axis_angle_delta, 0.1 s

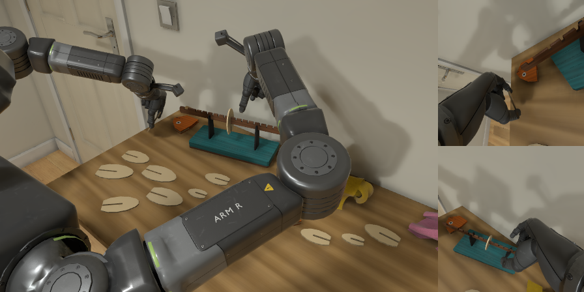R 653 -85 177, -6 31 -95, 99 13 -1, 33, tips 15 13 124, 15 80 125, 7 43 74, -10 40 66, -21 39 59. L 588 204 64, -9 18 -98, -93 -37 2, 27, tips 15 -18 125, 15 -75 125, 6 -44 69, -10 -41 62, -21 -40 56. Base. Camera -17 -486 604, 65 49 -59, 58 -82 -4

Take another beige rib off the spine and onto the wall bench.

right position: 0.7 4.5 -2.5; rotation: 0.96 0.00 0.29 5.2; gripper: 3.3; thumb: 0.0 0.0 0.0; index: 0.0 0.0 0.0; middle: 0.0 0.0 0.0; little: 0.0 0.0 0.0
left position: 0.0 0.1 0.0; rotation: -0.63 0.32 -0.71 0.2; gripper: 1.2; thumb: 0.0 -0.2 0.0; index: 0.0 0.3 0.1; middle: 0.0 0.0 0.1; ring: 0.0 0.0 0.0; little: 0.0 0.0 0.1
base: 0.0 0.0 0.0
